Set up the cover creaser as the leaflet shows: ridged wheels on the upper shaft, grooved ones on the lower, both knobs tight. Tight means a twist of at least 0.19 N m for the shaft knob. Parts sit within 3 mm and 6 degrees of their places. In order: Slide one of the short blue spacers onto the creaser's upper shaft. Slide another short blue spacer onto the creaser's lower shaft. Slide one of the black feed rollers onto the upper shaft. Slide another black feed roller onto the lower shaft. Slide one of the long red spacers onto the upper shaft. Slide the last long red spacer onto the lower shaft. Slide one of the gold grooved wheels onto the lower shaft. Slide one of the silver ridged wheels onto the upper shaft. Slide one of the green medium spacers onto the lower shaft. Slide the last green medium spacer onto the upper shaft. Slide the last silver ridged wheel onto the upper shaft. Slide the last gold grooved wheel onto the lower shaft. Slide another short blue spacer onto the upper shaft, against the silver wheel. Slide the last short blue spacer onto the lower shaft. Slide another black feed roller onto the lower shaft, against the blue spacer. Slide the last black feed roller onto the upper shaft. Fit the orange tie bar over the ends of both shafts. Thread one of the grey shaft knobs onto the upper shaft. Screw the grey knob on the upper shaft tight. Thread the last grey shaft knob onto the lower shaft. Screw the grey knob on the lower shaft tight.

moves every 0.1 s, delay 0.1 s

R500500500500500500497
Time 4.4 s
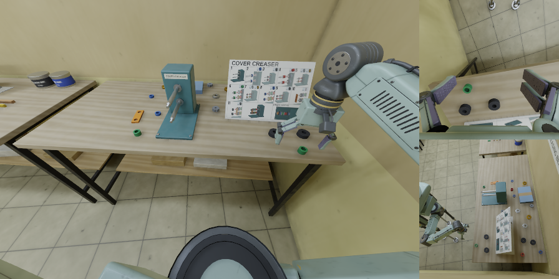C545 R574582333500600500404500527120e592552250 E515544

R496499502500502500500e498493500
R491497504500505500492e494481499
R482494507500509500500e491476503
R475493509500512500492
R470492511500514500500
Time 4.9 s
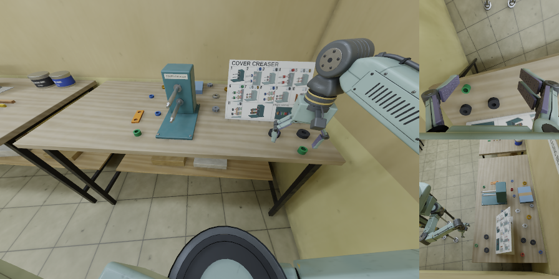C545 R567580335500600500407500538109e590543252 E515544

R470491511500515500491e492481514
R469491512500516500500
R470491513500516500492
R470491512500515501500e493491520
R470490510501515501492e494494519
